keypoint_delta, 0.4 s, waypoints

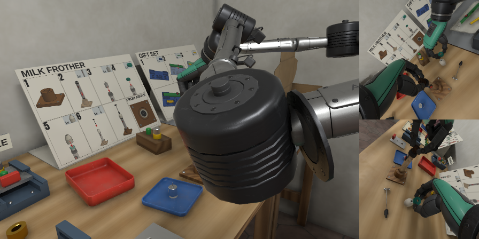R 68 280 776, 0 100 0, -78 0 -62, 17, tips 15 29 124, 24 62 126, 6 62 125, -10 43 56, -22 41 51. L 47 204 634, 0 100 0, 62 0 -78, 12, tips 15 -34 124, 24 -60 125, 6 -61 125, -10 -43 56, -22 -42 51. Base. Camera 383, -1 34 94, 100 2 0

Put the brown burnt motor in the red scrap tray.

R500500500488500491512500509t502517495i498488496m500493497r500500500l501499501 L500495500492500509507500491t502483494i498508498m499509496r500500500l501501500
